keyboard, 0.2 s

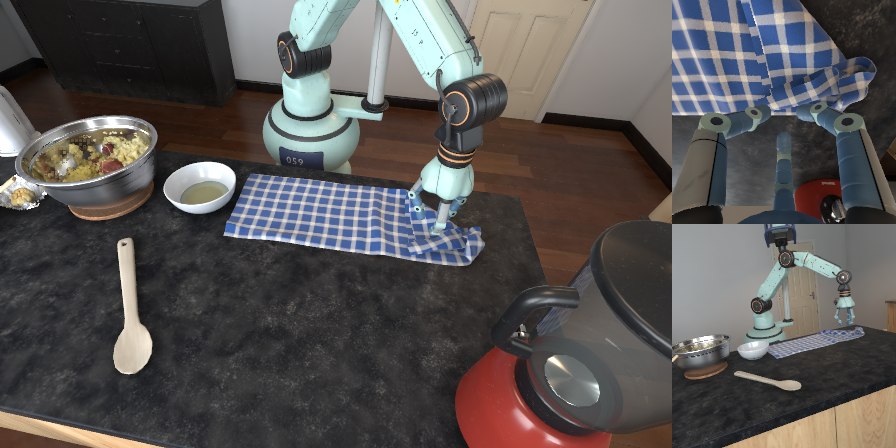R 215 482 482, 1 100 0, 78 -1 -62, 34, tips 0 -25 147, 21 12 147, -21 12 147. Camera 570, 2 72 69, 100 -3 0

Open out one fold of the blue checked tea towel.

> a3 f18
